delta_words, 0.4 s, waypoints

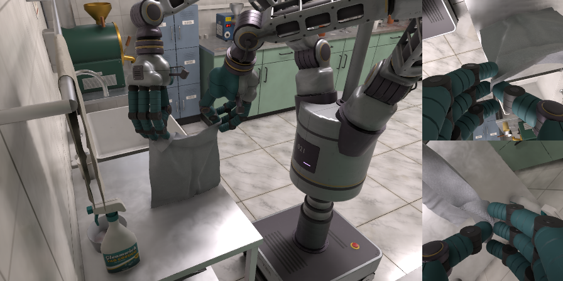R -176 470 834, 3 95 -32, -35 -29 -89, 0, tips 0 -15 231, 37 4 233, 0 13 236, -37 0 232. L 30 468 921, -19 90 40, -97 -12 -20, 0, tips 0 15 231, 37 -3 232, 0 -13 236, -37 1 232. Camera 1695, 0 52 86, 100 0 0

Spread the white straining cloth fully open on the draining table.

R right 33 down 54 near 68 tipaway 1t500509497i500500500m500491497r500501501 L right 33 down 54 near 69 tipaway 0t500491496i500499500m500510497r500500500
